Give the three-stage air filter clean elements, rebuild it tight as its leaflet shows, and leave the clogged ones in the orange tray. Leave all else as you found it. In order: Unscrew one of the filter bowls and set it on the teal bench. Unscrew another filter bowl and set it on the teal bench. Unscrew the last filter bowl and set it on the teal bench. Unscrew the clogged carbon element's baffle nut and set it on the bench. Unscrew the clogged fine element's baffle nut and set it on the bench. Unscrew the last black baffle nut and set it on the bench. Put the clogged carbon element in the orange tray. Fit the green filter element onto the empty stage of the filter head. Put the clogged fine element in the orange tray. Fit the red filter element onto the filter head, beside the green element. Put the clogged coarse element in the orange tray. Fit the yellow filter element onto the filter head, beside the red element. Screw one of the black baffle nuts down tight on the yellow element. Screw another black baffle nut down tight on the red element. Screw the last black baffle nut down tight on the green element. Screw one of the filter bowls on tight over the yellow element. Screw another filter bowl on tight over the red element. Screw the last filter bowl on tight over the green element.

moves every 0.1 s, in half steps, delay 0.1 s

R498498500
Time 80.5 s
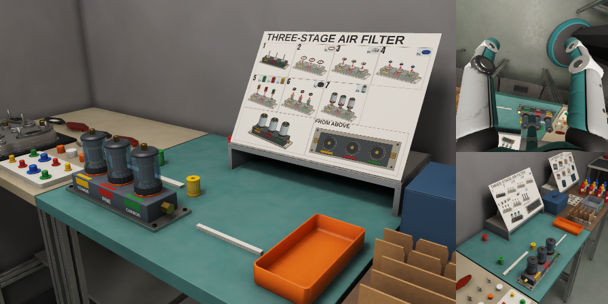C519 R391517335500600500482500598158t500410647i585472647m553573647r447573647l415472647e318408388

B502498502
B506493507
R500500500 B511487515
B517480522
B523474529
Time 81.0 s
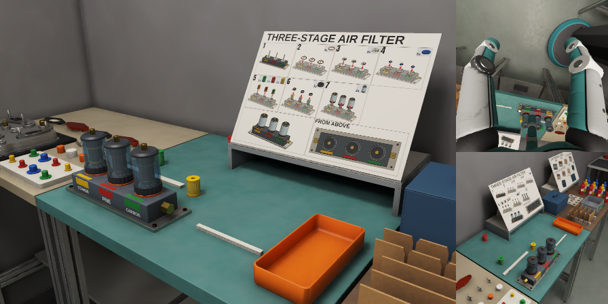C519 R396517336500600500478500598158t500410647i585472647m553573647r447573647l415472647e321408387

B528468535
B532463541
B536459546
B540456551
B543453554
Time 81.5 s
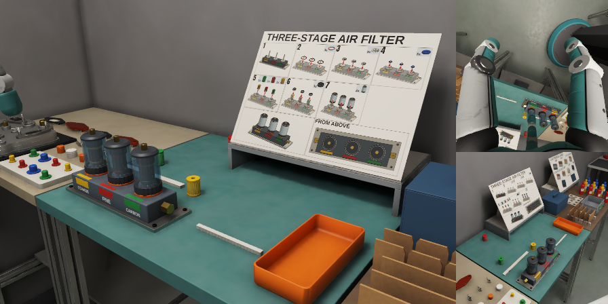C519 R426517339500600500464500593158t500410647i585472647m553573647r447573647l415472647e342408379

B545451556
B547450558
B547449559
B547449558
B545451557
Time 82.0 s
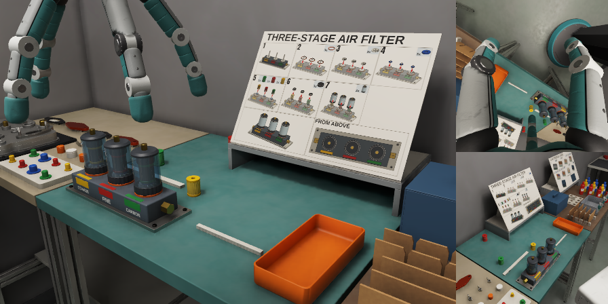C519 R468517352500600500444500583158t500410647i585472647m553573647r447573647l415472647e377408373

B543453554
B541455551
B538458547
B533463542
B528468537
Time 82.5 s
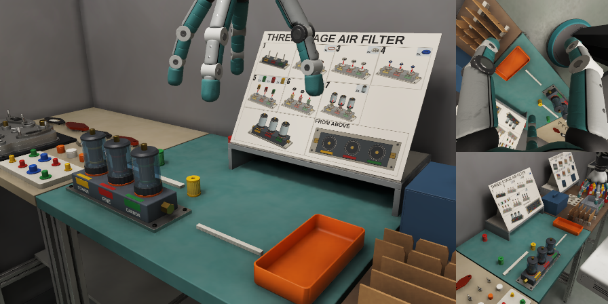C519 R503518371500600500429500571158t500410647i585472647m553573647r447573647l415472647e410408374

B524473531
B518479524
B512486516
B507492509
hold
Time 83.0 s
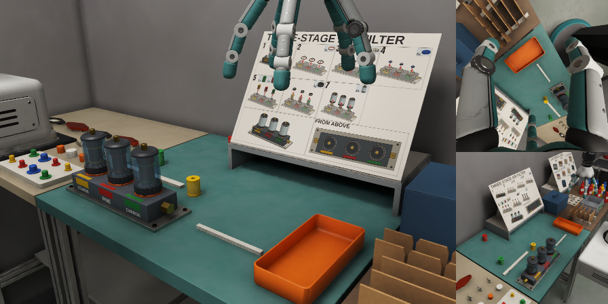C519 R517517382500600500423500564158t500410647i585472647m553573647r447573647l415472647e426408377

hold
hold
hold
hold
R487504509500530500500t500503500i497501500m498498500r502498500l503501500
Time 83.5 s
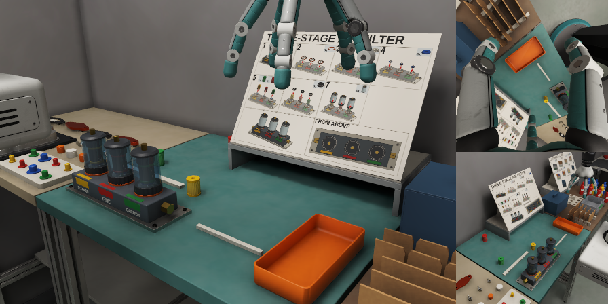C519 R517517383500600500423500564158t500410647i585472647m553573647r447573647l415472647e427408377

R473510520500560500500t500506500i494502500m496495500r504495500l506502500
R462514528500578500500t500509500i491503500m495492500r505492500l509503500
R459516531500586500500t500510500i491503500m494492500r506492500l509503500
R455518534500590500500t500509500i490503500m494492500r506492500l510503500
R452520538500590500500t500507500i490503500m494492500r506492500l510503500
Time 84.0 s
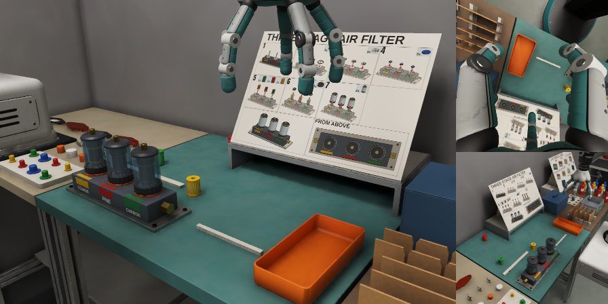C519 R509521389500600500476500597141t500422647i574476647m546563647r454563647l426476647e423407378

R449520539500588500500t500505500i490503500m494491500r506491500l510503500
R449520539500588500500t500505500i490504500m494491500r506491500l510504500
R449522539502588500500t500506500i490504500m494491500r506491500l510504500
R449522539502588500500t500508500i490504500m493491500r507491500l510504500
R449520539500586500500t500508500i489503500m493491500r507491500l511503500
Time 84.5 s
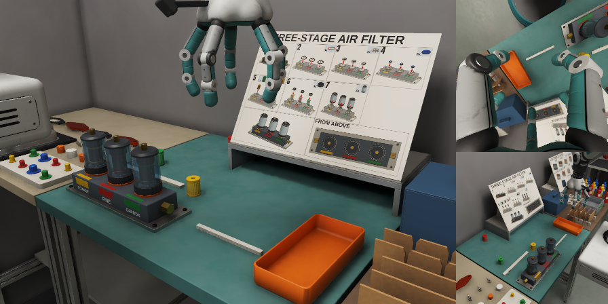C519 R495527400500600500557500582113t500431647i559481647m537550647r463550647l441481647e416405380

R451520540500584500500t500509500i489503500m493491500r507491500l511503500
R452522538502584500500t500509500i495501500m497496500r503496500l505501500
R452522538502586500500t500509500i496501500m497496500r503496500l504501500
R452520538502586500500t500508500i497501500l503501500
R452520538502584500500
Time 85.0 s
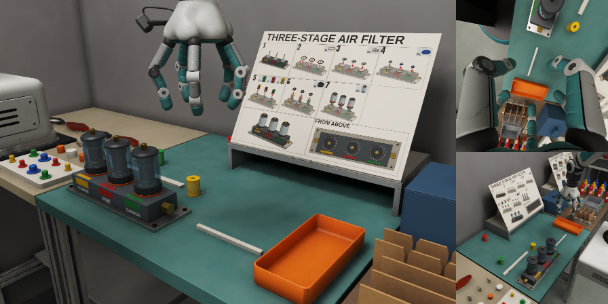C519 R482533411500600500599500515088t500445647i549484647m530541647r470541647l451484647e411404381

R452520538502584500500t500502499i497501499m498497499r502497499l503501499
R452522538500586500500t500502500i500500499m500500499r500500499l500500499
R454522536500584500500t500502500
R454522536502582500500i501500500m501501500r499501500l499500500
R454522536502582500500
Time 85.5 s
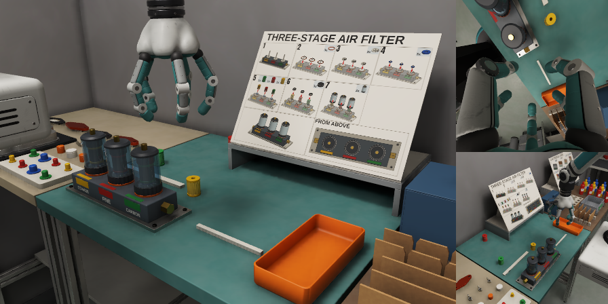C519 R469539422500600499580499440082t500450647i547485646m529540646r471540646l453485646e409404382

R455526534502582500500
R457526535502582500500
R459526531502584500500
R465526526502586500500
R470526524502586500500
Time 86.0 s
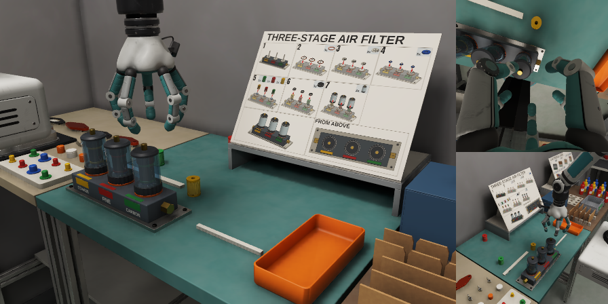C519 R456547431500600499513499401082t500451647i547485646m529540646r471540646l453485646e411405387

R477526517502580500500
R485524511500568500500
R493512504500540500500
R498502500502514500500
hold
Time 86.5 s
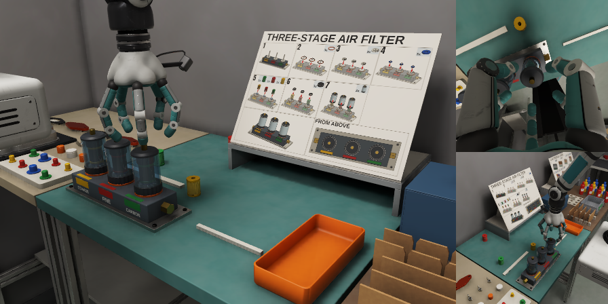C519 R452553435500600500457500410082t500451647i547485646m529540646r471540646l453485646e414406392

hold
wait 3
R501498496
hold
hold
hold
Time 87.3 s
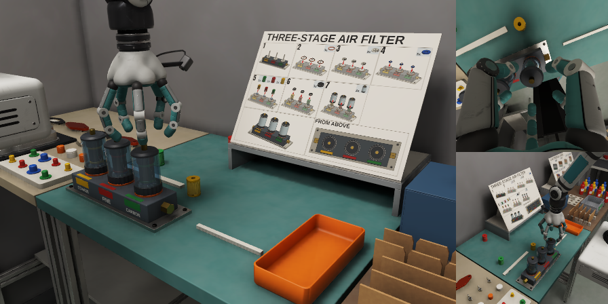C519 R452552435500600500457500410082t500451647i547485646m529540646r471540646l453485646e413406392

R499524498t500504499i497501500m498498500r502498500l503501500
R499548498t500507499i494502500m496495500r504495500l506502500
R500554498t500510500i491503500m494492500r506492500l509503500
R502546500t500511500i490503500m494491500r507491500l511503500
R500528498t500511500i489503500m493491500r507491500l511503500
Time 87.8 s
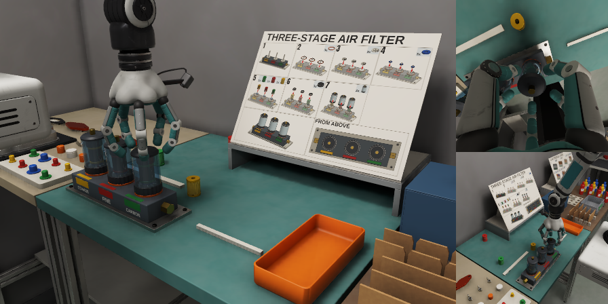C519 R452562435500600500457500410067t500459646i540487646m525534646r475534646l460487646e419409399

R499512498t500510500i489503500m493491500r507491500l511504500
Rt500502499i496501499m498497499r502497499l503501499
Rt500506497i491503496m494492496r506491496l509503496
Rt500513494i484506492m489485492r510485492l517506492
Rt500516494i481507491m488483491r512482491l520507491
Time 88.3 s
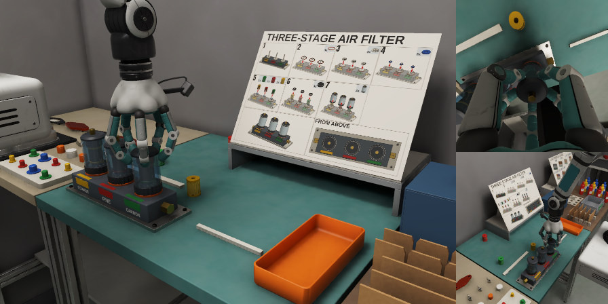C519 R452565435500600500457500410050t500468646i531490646m519526646r481527646l469489646e422411402

Rt500515494
Rt500514494i482506492
Rm488484491
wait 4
R499496496500478500500
R499496496500452500500
R499496498500426500500
R499496498500408500500
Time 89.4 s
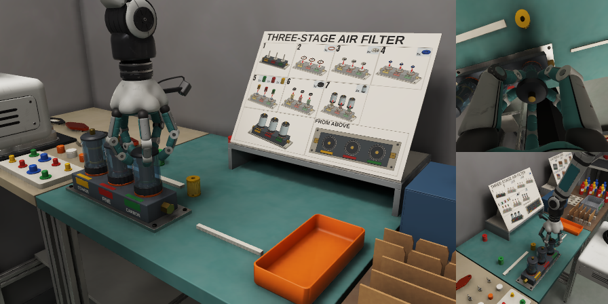C519 R452565435500600500473500404048t500468646i530490645m519526645r481526646l470489645e422411402

R499496496500400500500
R499496496500396500500
R501496496500396500500
R501496496500396500500
R501496496500396500500
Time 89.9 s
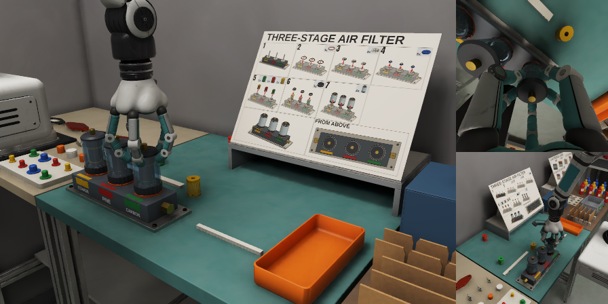C519 R452565435500600500562500421048t500468646i530490645m519526645r481526646l470489645e422411402

R501496496500398500500
R501496496500398500500
R501496496500396500500
R501496496500396500500i482505492r511482491l518508492
R501496496500396500500
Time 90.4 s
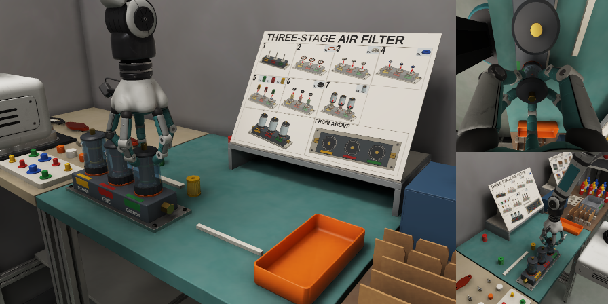C519 R452565435500600500600500508048t500468646i530490645m519526645r481527646l470489645e422410402

R501496496502396500500
R500496498502398500500
R500496498500398500500
R500496498500396500500
R500496498500396500500
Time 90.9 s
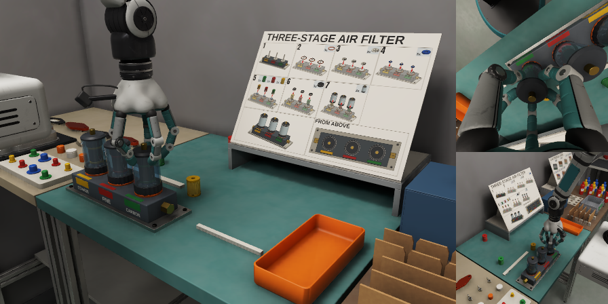C519 R452565435500600500549500587048t500468646i530490645m519526645r481527646l470490646e422410402

R501496496500398500500
R500496498500398500500
R500496498502396500500
R500496498502396500500
R500496498500396500500
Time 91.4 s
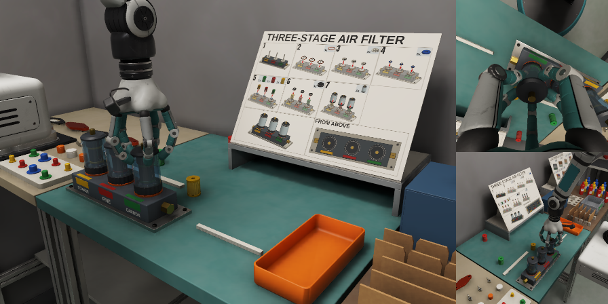C519 R452565435500600500454500589048t500468646i530490645m519526645r481526646l470489646e422410402

R500496498500396500500
R500496498500398500500
R500496498500398500500
R500496498500396500500
R500496498500396500500i482504493r510482491
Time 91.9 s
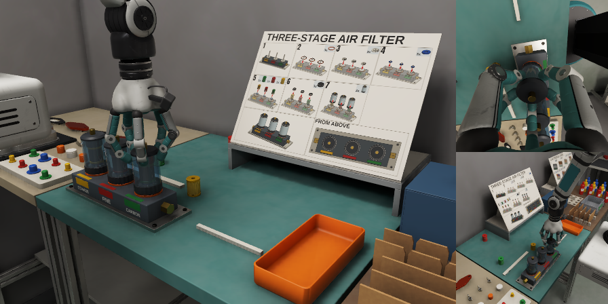C519 R452565435500600500401500512048t500468646i530490645m519526645r481527646l470490646e422410402

R499496498500404500500
R499498498500440500500
hold
hold
hold
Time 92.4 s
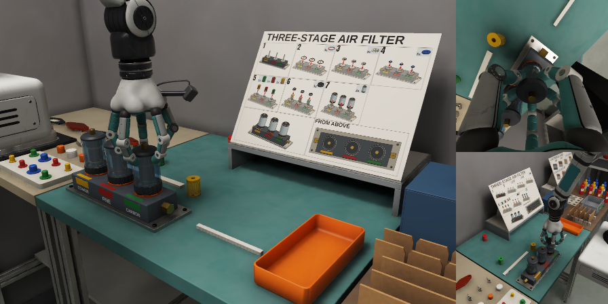C519 R452564435500600500415500448048t500468646i530490646m519526645r481526646l470489646e422410402

R500498498500502500500t500508497i491502496m494492496r505491496l510504496
R499498498500504500500t500501500i500501500m499500500r500499500l501500500
R499498498500506500500t500499500i501500500m500501500r499500500l499500500
R499498498500506500500r499500500
R499498498500506500500t500499500i500500499m500501500r499500500l499500500
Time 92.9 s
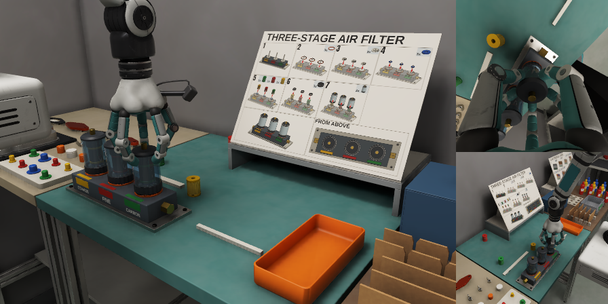C519 R452564435500600500413500451052t500467646i532489646m520527646r480528646l468489646e422410402

R499498498500514500500i501500500r499500500
R500498498500548500500t500498500i502500500m501502500r498502500l498499500
R501498496500584500500i502500500r499502500
R499500496502600500500
R499500498502602500500t500498500i502500500m501501500l498500500
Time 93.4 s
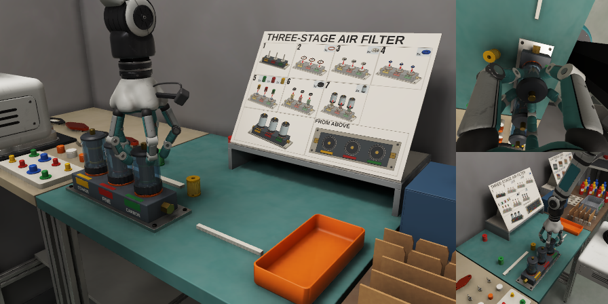C519 R452564435500600500400500495056t500464646i534489646m521529646r479530646l466488646e422410402

R500498498500602500500m501501500r499501500
R500498498500602500500t500498500
R500500498500604500500i501500500m501501500l499500500
R500500498500604500500
R500498498500602500500
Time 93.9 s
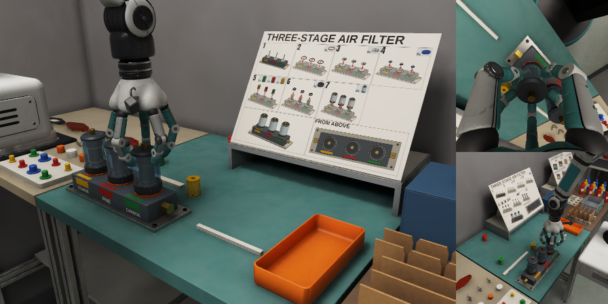C519 R452564435500600500440500580060t500462646i536489646m522530646r478531646l464488646e422410402

R500498498502602500500
R500498498502602500500
R499500498500602500500
R499500498500602500500
R500498498500602500500
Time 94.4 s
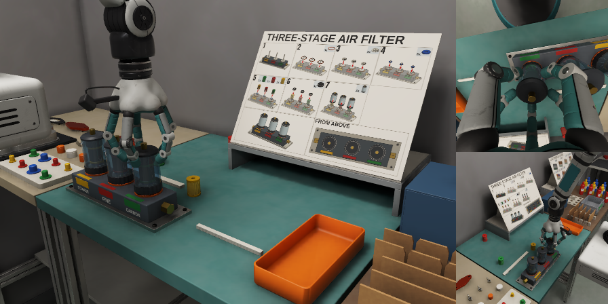C519 R451565435500600500532500595060t500462646i536489646m523531646r478531646l464488646e422410402

R501498496500604500500
R500498498502604500500
R500500498502602500500
R500500498500602500500
R500498498500602500500
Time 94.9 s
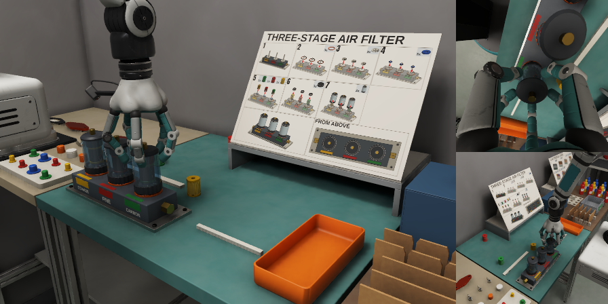C519 R452565435500600500597500526060t500462646i536489646m523531646r478531646l464488646e422410402

R499498498500590500500
R499498496500552500500
hold
hold
R500500498502496500500
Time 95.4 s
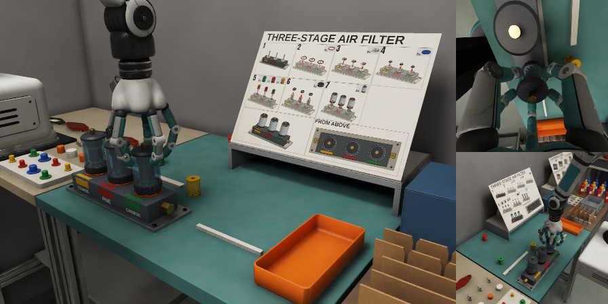C519 R452564435500600499597500474060t500462646i536489646m523531646r478531646l464488646e422410402

R500500498502492500500t500503500i497501500m498498500r502497500l503501500
R500498498500490500500t500507500i494502500m496495500l504501500
R500498498500488500500t500504501i496501501
R500498498500478500500t500504500i496501500r502497500l504501500
R499500498500462500500t500499500i501499500m501501500r502497500l504501500
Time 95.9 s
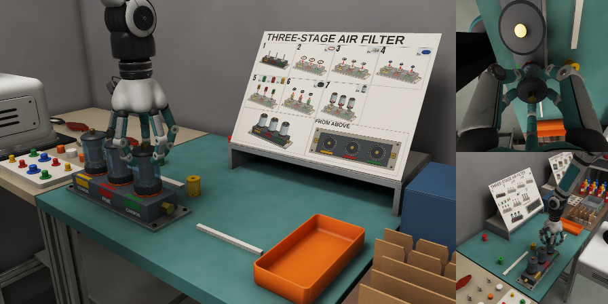C519 R452564435500600500599500483052t500466647i532490647m519528646r479528646l467489646e422410402

R499500498500434500500r503497500l499500500
R501498496500410500500t500505498i494502498m497495498r503496498l504502498
R500498498500398500500t500512496i484505495m491487495r509489495l513505495
R500498500500396500500t500517493i477507490m486480490r513483490l520507491
R500498498500396500500t500516493i477507489m487480489r515482489l521507490
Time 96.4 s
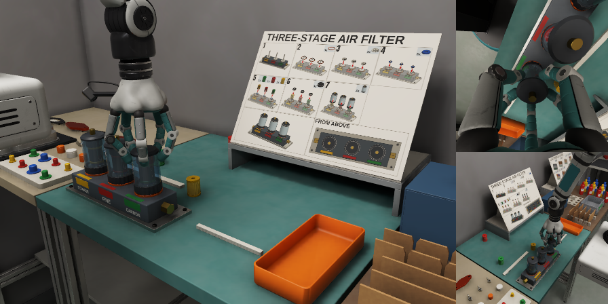C519 R452565435500600500584500555049t500468646i531490646m519527646r480526646l470490646e422410402

R500498498500396500500m487480490
R500498498500396500500r515484490
R500498498500396500500m487481490l520507491
R499498498500396500500
R499498498500398500500
